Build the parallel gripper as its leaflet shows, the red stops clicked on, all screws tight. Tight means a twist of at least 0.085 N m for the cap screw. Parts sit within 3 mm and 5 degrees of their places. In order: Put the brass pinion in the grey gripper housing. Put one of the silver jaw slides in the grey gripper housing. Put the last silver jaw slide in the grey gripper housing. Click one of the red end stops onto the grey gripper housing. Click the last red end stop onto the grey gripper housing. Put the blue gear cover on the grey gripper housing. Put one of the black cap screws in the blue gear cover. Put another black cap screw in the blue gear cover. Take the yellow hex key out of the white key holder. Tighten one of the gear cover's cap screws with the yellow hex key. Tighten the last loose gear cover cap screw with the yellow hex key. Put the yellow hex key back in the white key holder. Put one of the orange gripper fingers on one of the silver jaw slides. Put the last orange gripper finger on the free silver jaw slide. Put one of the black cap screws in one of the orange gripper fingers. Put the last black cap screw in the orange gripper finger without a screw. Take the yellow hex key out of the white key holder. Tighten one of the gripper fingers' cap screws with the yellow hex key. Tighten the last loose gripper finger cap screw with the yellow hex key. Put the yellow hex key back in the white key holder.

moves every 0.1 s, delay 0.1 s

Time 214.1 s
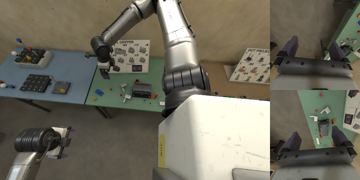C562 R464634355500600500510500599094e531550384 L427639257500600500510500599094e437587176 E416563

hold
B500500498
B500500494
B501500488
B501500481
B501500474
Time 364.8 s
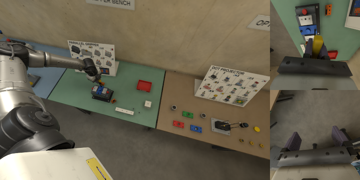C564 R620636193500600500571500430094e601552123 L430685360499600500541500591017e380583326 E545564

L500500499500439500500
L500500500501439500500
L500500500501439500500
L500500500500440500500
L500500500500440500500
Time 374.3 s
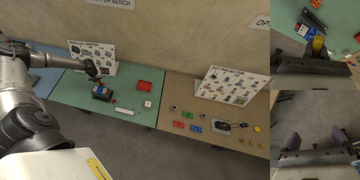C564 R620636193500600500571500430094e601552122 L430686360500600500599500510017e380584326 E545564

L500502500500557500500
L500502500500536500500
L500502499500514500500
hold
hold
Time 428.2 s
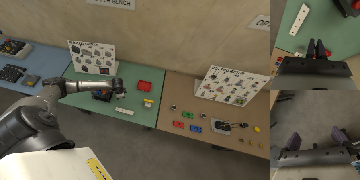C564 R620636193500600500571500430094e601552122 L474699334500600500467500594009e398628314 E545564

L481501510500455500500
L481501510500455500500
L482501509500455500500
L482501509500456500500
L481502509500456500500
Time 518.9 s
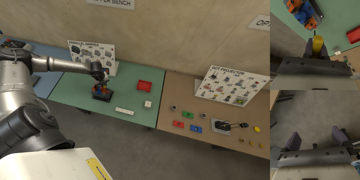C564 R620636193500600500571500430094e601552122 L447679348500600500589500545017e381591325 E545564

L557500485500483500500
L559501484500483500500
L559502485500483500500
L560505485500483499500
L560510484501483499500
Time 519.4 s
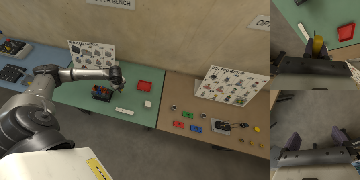C564 R620636193500600500571500430094e601552123 L477679340499600500571501570017e399616324 E545564

L559516484501482500500
L559520485500482500500
L559522485500483500500
L558522485500483500500
L552520486501485500500e552520481
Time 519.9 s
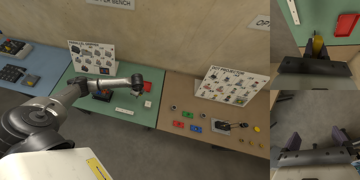C564 R620636193500600500571500430094e601552123 L509688332500600499545501589017e428635319 E545564

L543517488501487499500
L530512492500491499500
L518507495500495500500
L508505498
L501505499500499499500
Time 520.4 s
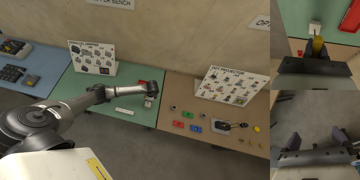C564 R620636193500600500571500430094e601552123 L529696327500600500525500597017e449642312 E545564

L499503500
L499501500500500500500
hold
hold
hold
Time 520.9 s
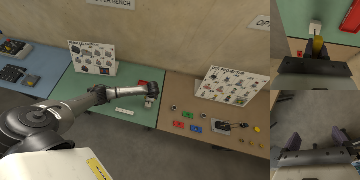C564 R620636193500600500571500430094e601552122 L530697326500600500525500597017e450642312 E545564

L500501500
L499503500
L498504500
L498504500
L500504500
L500504499
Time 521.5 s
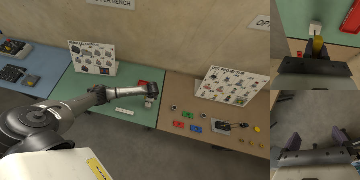C564 R620636193500600500571500430094e601552122 L529698326500600500525500597017e449642311 E545564

L500504499
L500504500
L500504500
hold
hold
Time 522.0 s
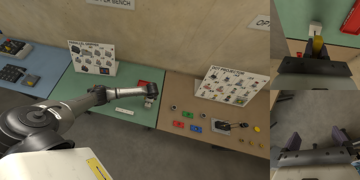C564 R620636193500600500571500430094e601552122 L529701326500600500525500597017e450643311 E545564

hold
L500504500
L500509500
L500512500
L500513500
L500514500
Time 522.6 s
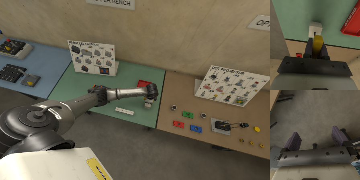C564 R620636193500600500571500430094e601552122 L529703326500600500525500597017e450643310 E545564

L500514500
L500513500
L500510500
L499506500
hold
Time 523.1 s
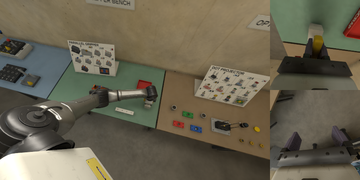C564 R620636193500600500571500430094e601552122 L529711326500600500525500597017e452644308 E545564

hold
hold
hold
L499500500500500501517
hold
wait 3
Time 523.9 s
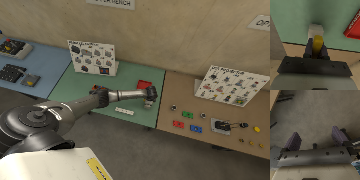C564 R620636193500600500571500430094e601552122 L529711326500600500525500597017e452644308 E545564

hold
L501499500
hold
hold
hold
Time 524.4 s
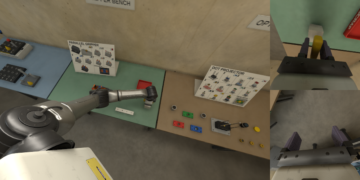C564 R620636193500600500571500430094e601552122 L529711326499600500525500597034e452644308 E545564

L500492500
L500481500500500500540e495499502
L500467501500500500540
L501457499500500500540
L500451498500500500540
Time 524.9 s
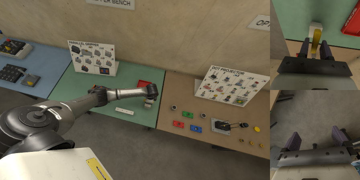C564 R620636192500600500571500430094e601552123 L529701326500600500525500597034e450643310 E545564

L499453493500500500540
L495465482500500500540e492493510
L493479473500500500538e491496506
L492493474
L495502481
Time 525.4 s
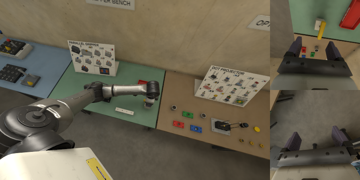C564 R620636193500600500571500430094e601552122 L527683318500600501525499597078e446640315 E545564

L498504490
hold
hold
hold
hold
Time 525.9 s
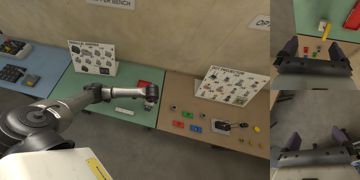C564 R620636193500600500571500430094e601552123 L526684314500600500525500597094e444641314 E545564

L500500500
hold
hold
hold
hold
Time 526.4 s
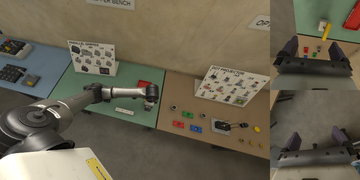C564 R620636193500600500571500430094e601552123 L526684314500600500525500597094e444641314 E545564

done
